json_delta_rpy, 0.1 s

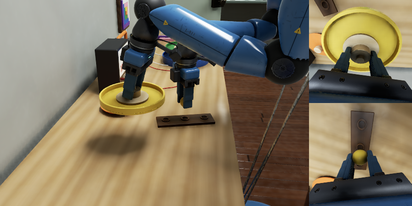R 368 -13 76, 0 0 -100, -57 82 0, 34. L 489 144 172, 26 -3 -97, 8 100 -1, 46. Base. Camera 239 837 495, 23 -87 -44, -97 -25 -1

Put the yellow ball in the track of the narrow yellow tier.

{"right": {"grip": 0.26}, "left": {"grip": 0.38}, "base": {"forward": 0.6, "left": -6.7, "turn_left": -0.6}}
